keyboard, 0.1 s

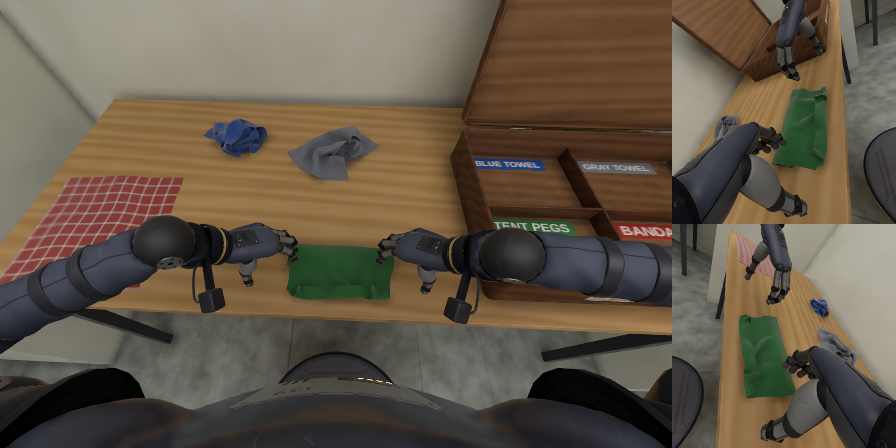R 134 522 210, -3 100 -1, -78 -2 62, 85, tips 15 -4 124, 21 96 125, 4 95 125, -12 95 122, -27 95 107. L -131 522 220, 3 100 -1, -83 2 -55, 83, tips 15 4 125, 21 -92 126, 4 -96 126, -13 -96 122, -28 -97 106. Base. Head 0 58. Camera 621, 0 85 53, 100 0 0

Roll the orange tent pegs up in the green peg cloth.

R> a5 f2 w4 e4 j1 x7 thumb 0 3 0 index 0 -1 0 middle 0 -3 0 ring 0 -2 0 L> d5 f2 w4 q4 l2 x3 index 0 3 -1 middle 0 4 0 ring 0 3 0 little 1 4 1
